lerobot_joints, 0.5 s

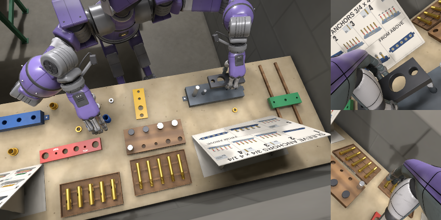R joints 118 51 -37 117 -106 115 -130, 481 -227 249, 0 0 -100, 100 0 0, 96, tips 15 -12 123, 21 106 124, 4 106 125, -13 107 122. L joints 106 73 -47 113 80 -84 23, 511 313 159, 1 2 -100, -98 21 0, 50, tips 15 -16 124, 24 -80 125, 7 -80 125, -10 -43 56. Torso joints 328. Base. Camera 748 -120 920, -27 16 -95, 41 91 4
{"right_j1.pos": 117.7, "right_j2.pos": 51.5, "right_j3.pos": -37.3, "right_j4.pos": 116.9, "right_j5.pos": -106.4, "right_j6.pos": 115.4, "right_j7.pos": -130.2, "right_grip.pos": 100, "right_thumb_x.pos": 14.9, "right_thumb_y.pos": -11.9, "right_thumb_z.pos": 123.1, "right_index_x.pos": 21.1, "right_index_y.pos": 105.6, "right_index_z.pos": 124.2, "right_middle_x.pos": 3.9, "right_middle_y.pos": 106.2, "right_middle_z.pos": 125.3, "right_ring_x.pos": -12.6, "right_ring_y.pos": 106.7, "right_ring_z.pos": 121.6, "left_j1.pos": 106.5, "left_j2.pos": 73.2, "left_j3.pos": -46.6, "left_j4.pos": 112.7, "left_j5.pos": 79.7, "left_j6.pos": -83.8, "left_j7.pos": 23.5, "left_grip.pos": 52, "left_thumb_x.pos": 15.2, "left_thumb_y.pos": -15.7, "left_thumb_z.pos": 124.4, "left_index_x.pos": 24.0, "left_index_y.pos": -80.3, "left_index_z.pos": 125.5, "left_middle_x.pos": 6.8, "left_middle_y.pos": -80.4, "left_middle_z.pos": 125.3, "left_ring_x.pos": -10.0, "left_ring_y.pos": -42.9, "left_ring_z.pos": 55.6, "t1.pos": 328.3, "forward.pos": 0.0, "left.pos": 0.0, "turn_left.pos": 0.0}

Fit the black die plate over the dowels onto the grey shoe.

{"right_j1.pos": 117.6, "right_j2.pos": 51.6, "right_j3.pos": -37.2, "right_j4.pos": 117.1, "right_j5.pos": -106.3, "right_j6.pos": 115.3, "right_j7.pos": -130.1, "right_grip.pos": 100, "right_thumb_x.pos": 14.9, "right_thumb_y.pos": -11.9, "right_thumb_z.pos": 123.1, "right_index_x.pos": 21.1, "right_index_y.pos": 105.6, "right_index_z.pos": 124.2, "right_middle_x.pos": 3.9, "right_middle_y.pos": 106.2, "right_middle_z.pos": 125.3, "right_ring_x.pos": -12.6, "right_ring_y.pos": 106.7, "right_ring_z.pos": 121.6, "left_j1.pos": 101.5, "left_j2.pos": 74.2, "left_j3.pos": -47.9, "left_j4.pos": 116.4, "left_j5.pos": 76.5, "left_j6.pos": -78.9, "left_j7.pos": 26.6, "left_grip.pos": 36, "left_thumb_x.pos": 18.1, "left_thumb_y.pos": -50.8, "left_thumb_z.pos": 114.2, "left_index_x.pos": 21.6, "left_index_y.pos": -60.9, "left_index_z.pos": 121.6, "left_middle_x.pos": 6.1, "left_middle_y.pos": -61.4, "left_middle_z.pos": 120.1, "left_ring_x.pos": -10.0, "left_ring_y.pos": -42.6, "left_ring_z.pos": 55.9, "t1.pos": 328.4, "forward.pos": 0.0, "left.pos": 0.0, "turn_left.pos": 0.0}
